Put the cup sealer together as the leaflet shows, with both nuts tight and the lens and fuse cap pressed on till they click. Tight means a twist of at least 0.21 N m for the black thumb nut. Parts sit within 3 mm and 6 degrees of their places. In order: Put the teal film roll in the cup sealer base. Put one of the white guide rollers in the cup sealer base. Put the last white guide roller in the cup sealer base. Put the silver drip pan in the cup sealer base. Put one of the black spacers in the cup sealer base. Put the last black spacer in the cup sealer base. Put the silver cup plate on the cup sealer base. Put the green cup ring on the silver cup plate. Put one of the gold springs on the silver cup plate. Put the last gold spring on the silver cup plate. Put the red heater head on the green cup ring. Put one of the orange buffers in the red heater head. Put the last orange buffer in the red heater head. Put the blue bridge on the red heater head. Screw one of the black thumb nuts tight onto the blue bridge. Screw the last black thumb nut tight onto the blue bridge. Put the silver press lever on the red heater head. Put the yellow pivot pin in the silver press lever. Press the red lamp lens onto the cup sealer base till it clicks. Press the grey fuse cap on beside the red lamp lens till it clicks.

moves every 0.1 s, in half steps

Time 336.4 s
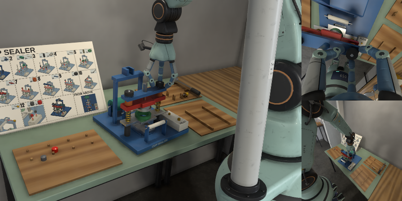C525 R513593487500600500584500554042t500471646i525514646m475515646e555472439

R499500502502398501500
R499500502500398500500
R500500500500396500500
R500500500500398500500
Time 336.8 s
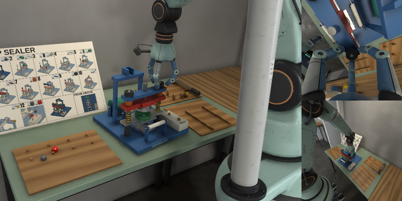C525 R513593487500600500522500597042t500471646i525514646m475515646e555472439

R500498500500398500500
R500498500500396500500
R500500500500396500500
R500500500500398500500
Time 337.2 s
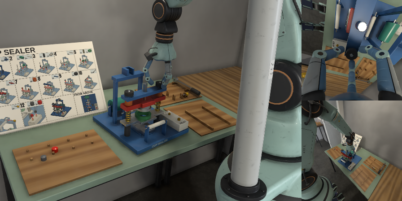C525 R513593487500600500448500585042t500471646i525514646m475515646e555472439

R500500500500396500500
R500500500500396500500
R500500500500398500500
R500500500500396500500
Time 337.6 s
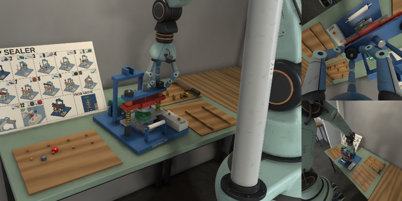C525 R513593487499600500403499524042t500471646i525514646m475515646e555472439

R500500500501396498500
R500500500501396498500
R500500500500398500500
R500500500500398500500
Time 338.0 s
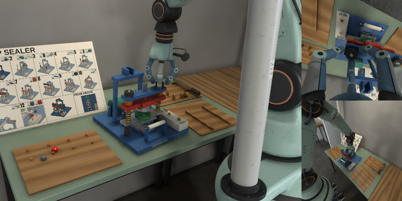C525 R513593487500600500414500449042t500471646i525514646m475515646e555472439

R500500500500396500500
R500500500500398500500
R499500502500398500500
R499500502500398500500
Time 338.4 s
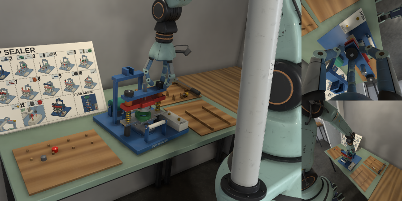C525 R513593488500600500474500403042t500471646i525514646m475515646e555472439

R500500500500396500500
R500500500502400501500
R500498500502420501500
R500498500500442500500
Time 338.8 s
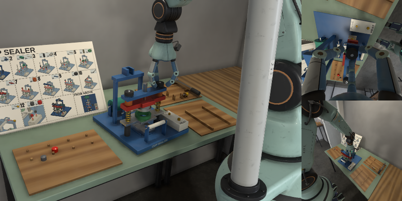C525 R512593488500600500539500408042t500471646i525514646m475515646e555472439

R500500500500468500500
R500502500500490500500
R500500500500498500500
hold
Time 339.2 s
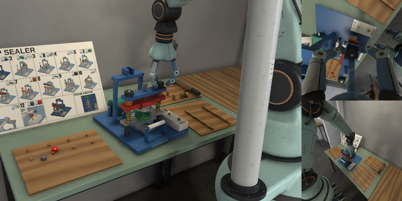C525 R512593488500600500548500412042t500471646i525514646m475515646e555472439

hold
Rt500505500i496498500m504497500
hold
hold
Rt500505500i496498500m504498500
